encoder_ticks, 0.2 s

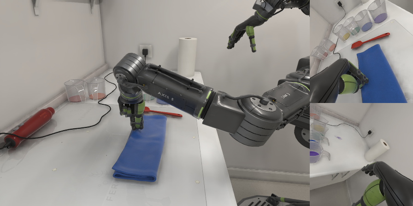R joints 144 9 -93 99 -73 87 -91, 355 62 1135, 0 0 -100, 100 0 0, 96, tips 15 -12 123, 21 106 124, 4 106 125, -13 107 122, -28 104 102. L joints 88 96 -71 69 111 -89 -54, 330 631 949, -8 4 -100, -86 50 9, 0, tips 15 -52 122, 26 -49 125, 3 -45 124, -10 -42 58, -21 -41 52. Torso joints 308. Camera -162 945 1281, 72 -56 -40, -61 -79 0
3688,2150,991,3172,1214,3041,1012,96,15,-12,123,21,106,124,4,106,125,-13,107,122,-28,104,102,3052,3145,1245,2838,3306,1040,1434,0,15,-52,122,26,-49,125,3,-45,124,-10,-42,58,-21,-41,52,308

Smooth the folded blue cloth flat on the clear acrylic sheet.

3688,2150,991,3172,1214,3041,1012,96,15,-12,123,21,106,124,4,106,125,-13,107,122,-28,104,102,3046,3149,1236,2843,3313,1053,1430,0,16,-63,117,22,-42,123,4,-41,121,-10,-43,56,-21,-42,52,308
